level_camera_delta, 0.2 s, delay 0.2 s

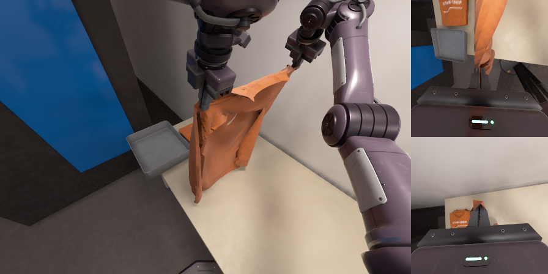R 362 214 622, 27 83 48, 59 25 -77, 3. L -6 214 339, -14 96 23, 58 26 -77, 3. Base. Head 0 45. Camera 850, -1 70 71, 100 1 0

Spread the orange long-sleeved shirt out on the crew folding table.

R495501507500500499501 L492502506499499500498 B433450501
